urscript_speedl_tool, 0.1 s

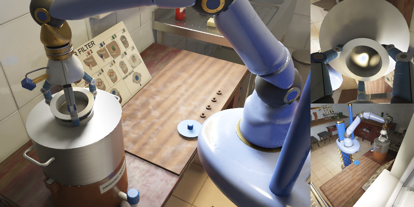R -213 476 592, 2 100 -2, -29 3 96, 90, tips 0 -55 147, 46 25 146, -45 23 146. Base. Camera 805, -1 62 79, 100 1 0

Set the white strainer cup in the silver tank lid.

speedl(in_tool([0.000, -0.001, 0.017, 0.00, 0.00, 0.00]), a=5)
rq_move(121)
set_thumb([0.000, 0.000, 0.000])
set_index([0.000, 0.000, 0.000])
set_middle([0.000, 0.000, 0.000])
set_base([0.000, 0.000, 0.00])
